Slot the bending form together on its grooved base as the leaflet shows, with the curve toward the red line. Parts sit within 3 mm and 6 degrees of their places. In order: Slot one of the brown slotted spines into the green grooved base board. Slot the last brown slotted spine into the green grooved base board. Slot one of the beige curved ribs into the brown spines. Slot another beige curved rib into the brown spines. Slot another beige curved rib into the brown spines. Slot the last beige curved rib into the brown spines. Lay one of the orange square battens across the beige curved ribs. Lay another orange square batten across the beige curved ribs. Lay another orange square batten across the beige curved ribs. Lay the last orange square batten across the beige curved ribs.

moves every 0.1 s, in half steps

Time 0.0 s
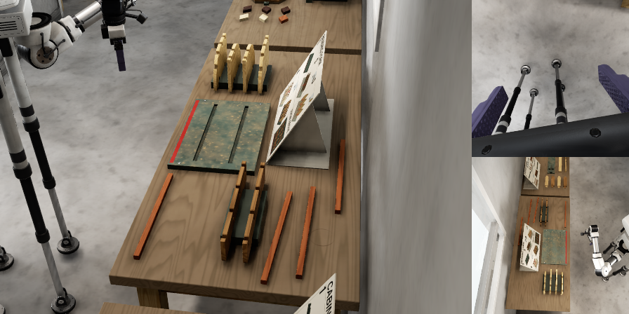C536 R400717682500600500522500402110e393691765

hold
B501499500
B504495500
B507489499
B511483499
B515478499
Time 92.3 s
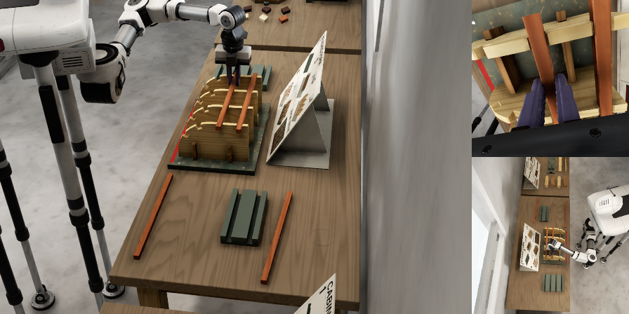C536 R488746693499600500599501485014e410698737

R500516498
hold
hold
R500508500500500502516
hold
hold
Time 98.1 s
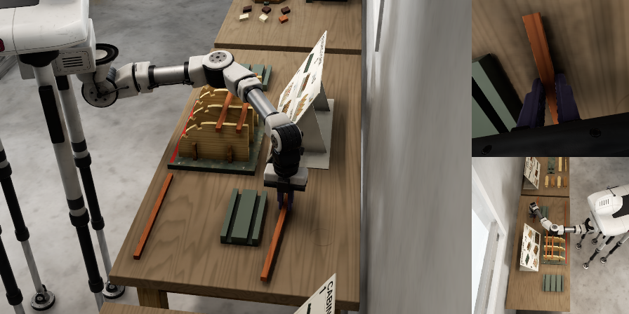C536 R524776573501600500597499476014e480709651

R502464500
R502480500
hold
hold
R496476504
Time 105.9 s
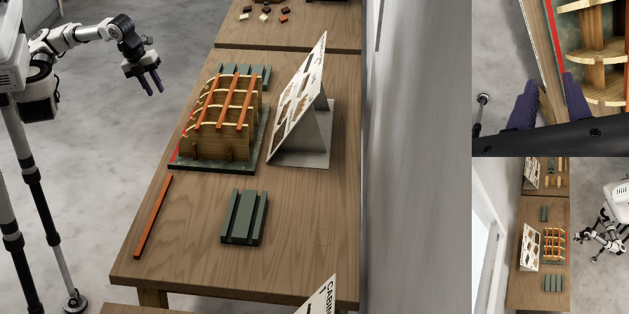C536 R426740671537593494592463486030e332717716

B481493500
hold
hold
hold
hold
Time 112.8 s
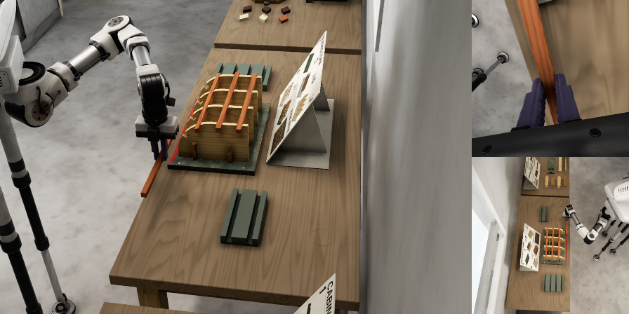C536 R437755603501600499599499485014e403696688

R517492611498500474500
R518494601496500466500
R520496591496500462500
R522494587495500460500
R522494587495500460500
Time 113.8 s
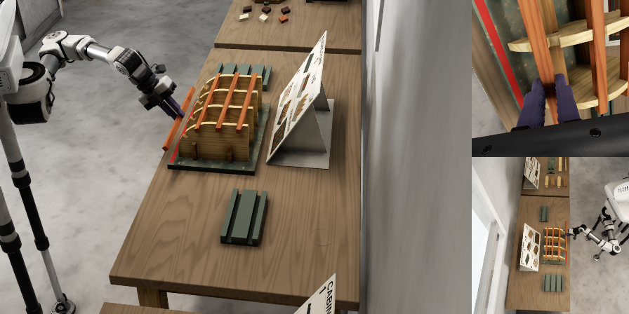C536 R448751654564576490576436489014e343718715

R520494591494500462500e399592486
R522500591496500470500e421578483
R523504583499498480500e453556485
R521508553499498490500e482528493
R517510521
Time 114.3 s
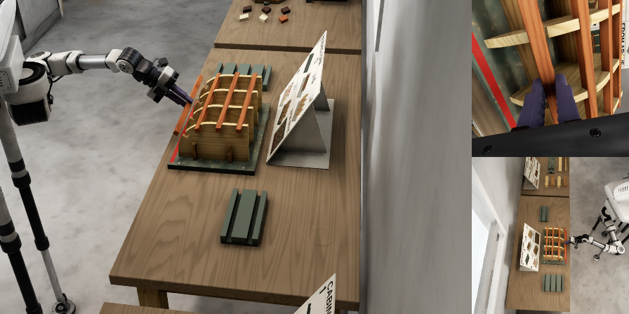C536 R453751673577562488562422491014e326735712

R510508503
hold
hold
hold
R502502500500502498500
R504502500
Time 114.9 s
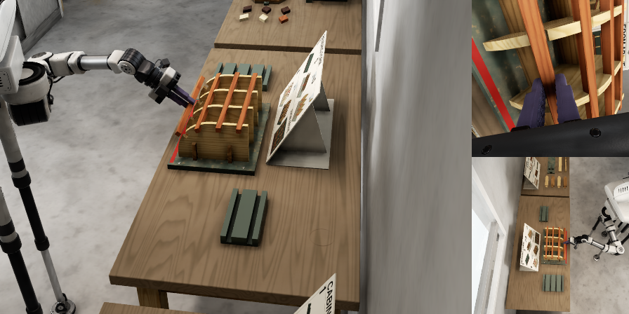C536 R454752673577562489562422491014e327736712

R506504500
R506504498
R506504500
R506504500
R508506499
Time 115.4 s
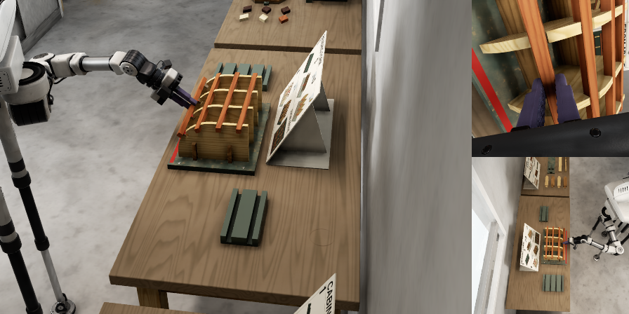C536 R456753673578562488561421490014e328737712

R508506497
R512508497
R516510497
R518512497
R514508497
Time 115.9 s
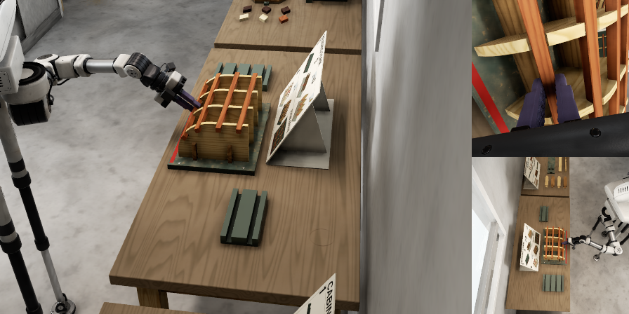C536 R459755672578562488561422491014e331738712

R508504497
hold
hold
R506504498500500500516
hold
hold
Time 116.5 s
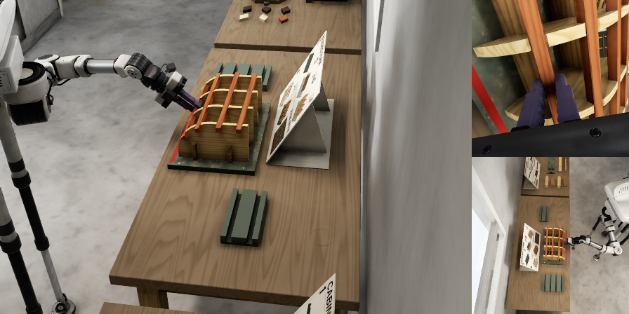C536 R459756672578562488561421491016e331738712

hold
hold
hold
hold
hold
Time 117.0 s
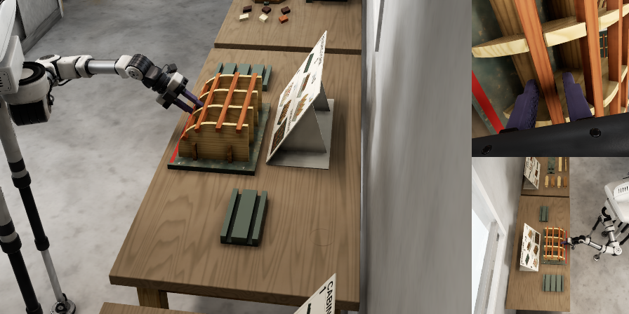C536 R460756672578562488561421491030e332738712

R482486503
R462466508500500500520
R448438509
R446418507500500500540
R462404504
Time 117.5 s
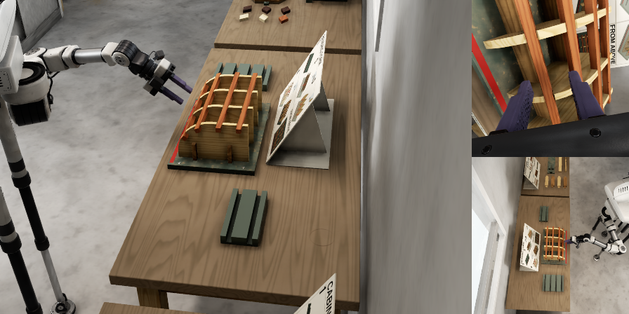C536 R449742674578562488561421491051e323732712

R482400501
R496414498
R500436498
R500464500
R500486500
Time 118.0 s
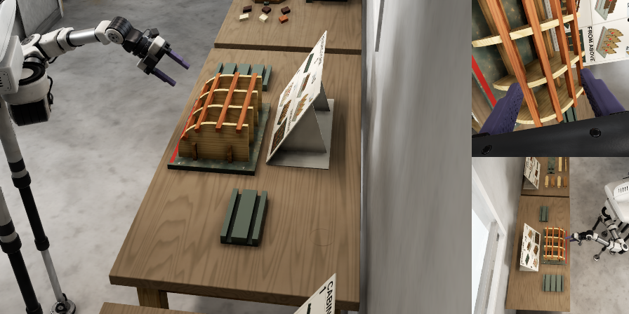C536 R448726673578562488561421491070e324720713

hold
hold
hold
hold
hold
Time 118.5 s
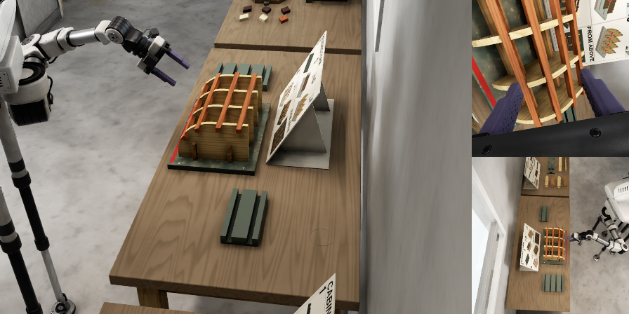C536 R448726673578562488561421491070e324720713

hold
hold
hold
hold
hold
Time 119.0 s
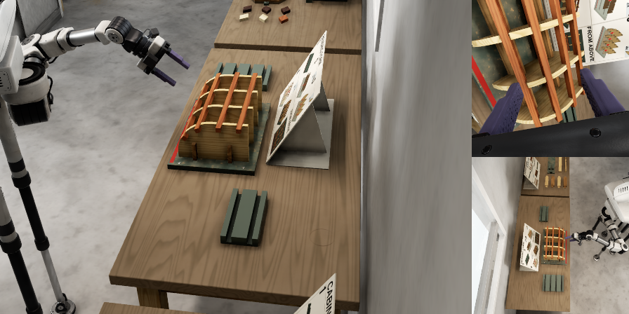C536 R448726673578562488561421491070e324720713

done
